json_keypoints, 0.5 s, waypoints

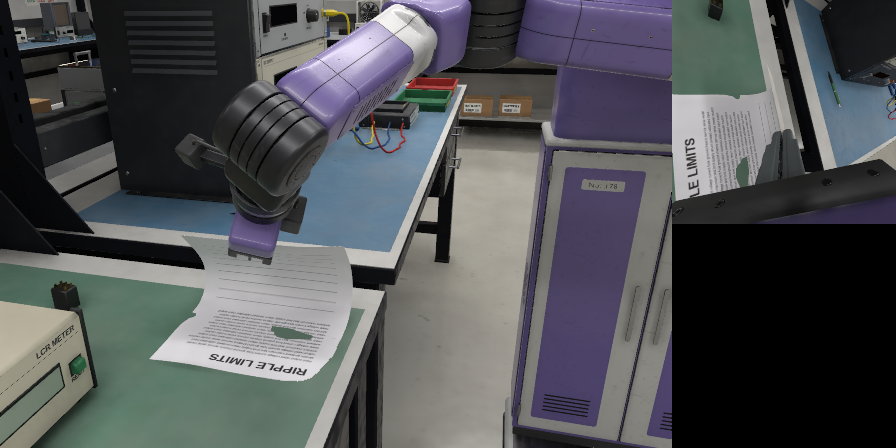R 412 -629 955, -63 -36 -69, -74 -1 67, 2. Camera 1025 -354 1256, -89 -25 -38, -26 96 -1
{"arm": {"points": [486.9, -586.3, 1038.2, 419.9, -629.3, 947.8, 403.9, -629.5, 962.3]}}

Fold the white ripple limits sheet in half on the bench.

{"arm": {"points": [538.9, -587.1, 1006.5, 455.6, -629.4, 930.5, 443.5, -629.4, 946.4]}}
